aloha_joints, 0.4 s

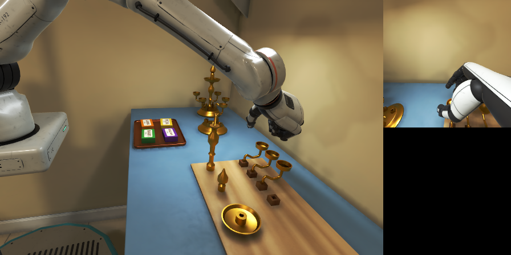R joints 28 47 73 49 56 -56, 807 -152 148, 11 66 -74, 98 -21 -4, 36, tips 21 27 176, 21 107 178, 9 62 105, -14 57 94, -31 55 84. Torso joints 505. Base. Camera 393 -678 392, 29 87 -39, 95 -30 5
[0.488, 0.819, 1.281, 0.860, 0.985, -0.979, 0.26, 0.021, 0.027, 0.176, 0.021, 0.107, 0.178, 0.009, 0.062, 0.105, -0.014, 0.057, 0.094, -0.031, 0.055, 0.084, 0.505, 0.000, 0.000, 0.000]

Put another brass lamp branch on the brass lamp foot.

[0.603, 0.818, 1.262, 0.845, 0.927, -0.913, 0.26, 0.021, 0.027, 0.176, 0.021, 0.106, 0.178, 0.009, 0.062, 0.105, -0.014, 0.057, 0.094, -0.030, 0.055, 0.084, 0.505, 0.000, 0.000, 0.000]
